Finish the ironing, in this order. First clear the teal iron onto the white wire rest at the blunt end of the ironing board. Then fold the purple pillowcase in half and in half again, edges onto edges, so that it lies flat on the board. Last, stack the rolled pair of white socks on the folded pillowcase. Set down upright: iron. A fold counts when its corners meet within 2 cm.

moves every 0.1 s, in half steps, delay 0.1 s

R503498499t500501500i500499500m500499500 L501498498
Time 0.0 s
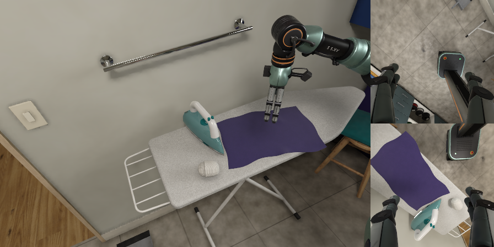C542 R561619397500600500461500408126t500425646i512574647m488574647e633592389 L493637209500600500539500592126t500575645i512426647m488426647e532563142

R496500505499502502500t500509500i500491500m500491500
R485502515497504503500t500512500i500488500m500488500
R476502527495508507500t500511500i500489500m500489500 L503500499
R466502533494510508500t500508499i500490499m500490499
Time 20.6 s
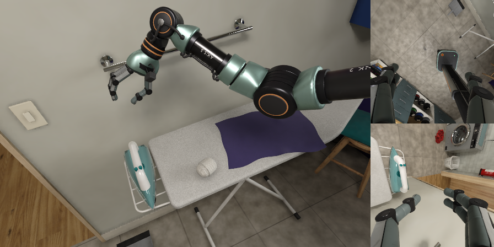C542 R446590383434573481435432465050t500466646i512533647m488533647e547578358 L493572209500600500539500592126t500575645i512426647m488426647e532499142

R551596513499482528500m500503500
R563596511500484535500
R577592509501486538500
R586584508503490538500
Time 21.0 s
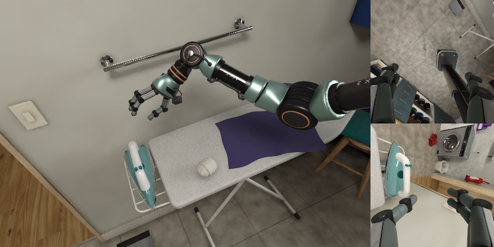C542 R456609385423557472456421459060t500461646i512538646m488538647e564593361 L493572210500600500539500592126t500575645i512426647m488426647e532499142

R595570508507496540500
R602556506507502540500
R605542508508508538500
R606532511508516536500
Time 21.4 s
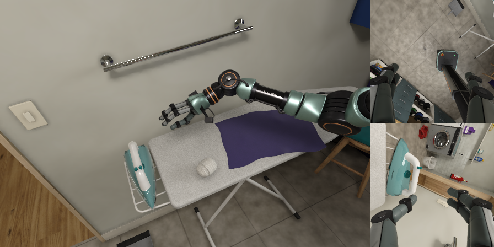C542 R476623387411536473479414454060t500461646i512538646m488538647e593605363 L493572209500600500539500592126t500575645i512426647m488426647e532499142

R602522515511524531500
R597516517511530524500
R588516522509536515500
R580520527508540506500
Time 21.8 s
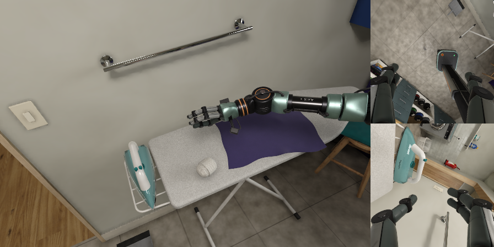C542 R496628391402519492488414450060t500461646i512538646m488538647e622603363 L493572209500600500539500592126t500575645i512426647m488426647e532498142

R563520527506536501500
R538514518503522497500
R519510510502512496500 L501498498
R511506505502508496500
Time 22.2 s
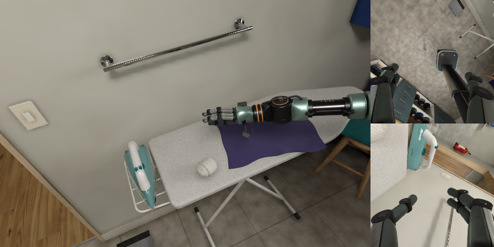C542 R507631397403519513477416451060t500461646i512538646m488538647e635598362 L493572209500600500539500592126t500575645i512426647m488426647e532498142

R511506505501508498500
R513504505501508498500
R516504504502506496500
R516506504502506496500
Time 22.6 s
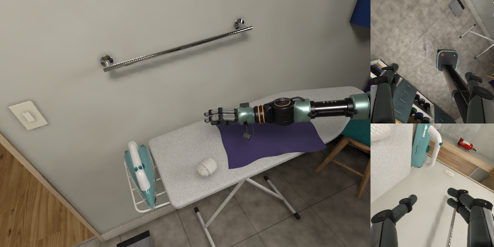C542 R509633398404521518473417452060t500461646i512538646m488538647e637598361 L493572209500600500539500592126t500575645i512426647m488426647e532498142

R513506505502508496500
R512504507501508498500
R512502507502508496500
R520512509501510492500
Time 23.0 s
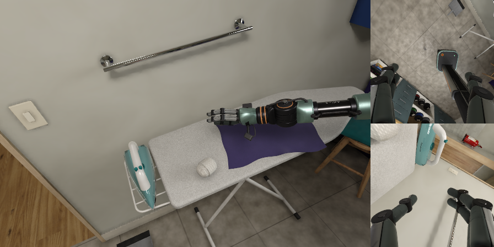C542 R512635400406523524468418452060t500461646i512538646m488538647e638597361 L493572209500600500539500592126t500575645i512426647m488426647e532498142

R536530518502520481500e515492496 Le500500500
R548546525502528470500
R563560531501534457500
R566562528501530452500
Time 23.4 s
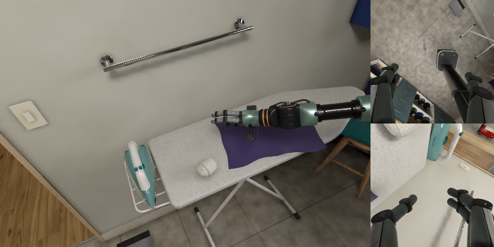C542 R518641405414535537451424457060t500461646i512538646m488538647e640597360 L493572209500600500539500592126t500575645i512426647m488426647e532499142

R558562522499522456500
R552558522497518457500
R547556518495516456500
R543554516491512455500
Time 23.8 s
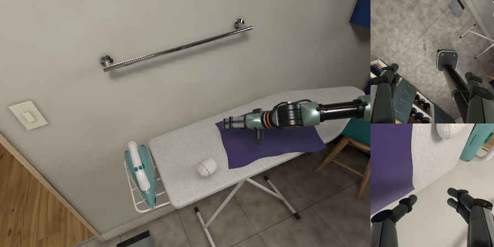C542 R531655410436559549424444467060t500461646i512538646m488538647e641596360 L493572209500600500539500592126t500575645i512426647m488426647e532498142

R540552513489508454500
R537546509487504455500
R533544505482502455500
R526538500477498457500
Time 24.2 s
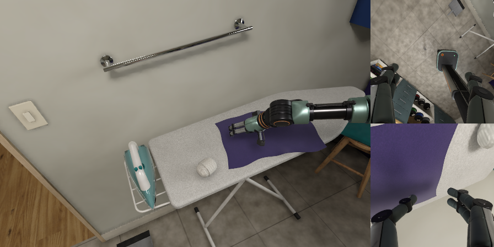C542 R539667413461580546408470475060t500461646i512538646m488538647e636600359 L493572209500600500539500592126t500575645i512426647m488426647e532498142

R519532495473494460500
R514526488472490464500
R506518481468488467500
R500508478468486473500
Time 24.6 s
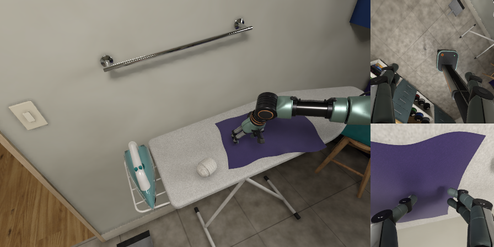C542 R543674411484595528404491474060t500461646i512538646m488538647e625604360 L493572209500600500539500592126t500575645i512426647m488426647e532498142

R496500474466484477500
R493496475470486483500
R492494477477488488500
R496494485483492493500
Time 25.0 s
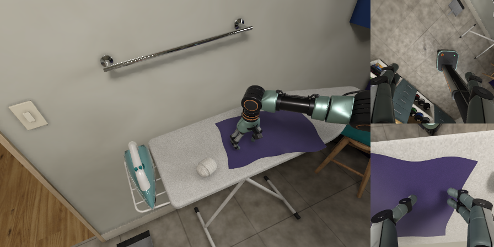C542 R542675405497600505406499465060t500461646i512538646m488538647e613605362 L493572209500600500539500592126t500575645i512426647m488426647e532498142

R499496493
R502498496498498499500
R503498499
hold
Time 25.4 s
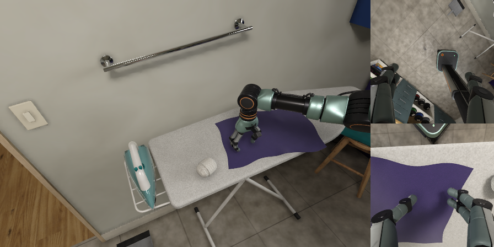C542 R542674404499600500408499462060t500461646i512538646m488538647e610605363 L493572209500600500539500592126t500575645i512426647m488426647e532499142

R502502501
R501518498
R501534498
R501538498
